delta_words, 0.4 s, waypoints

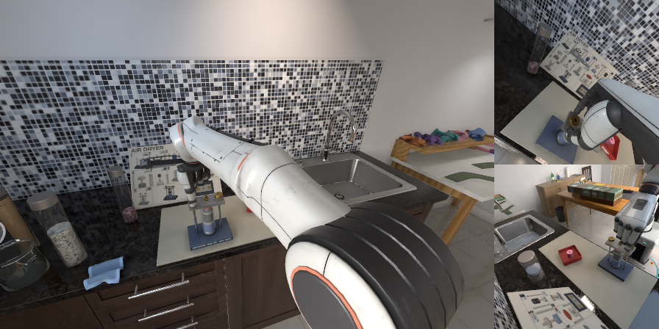R -190 423 570, 2 100 -1, -35 1 94, 22, tips 22 36 177, 21 97 178, 9 61 105, -14 57 94, -30 55 84. Camera 618, 0 46 89, 100 0 0

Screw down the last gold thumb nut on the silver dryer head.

R up 1 away 1 ccw 26 tipleft 1 close 1t500500500i500500500m500501500r500500500l500500500
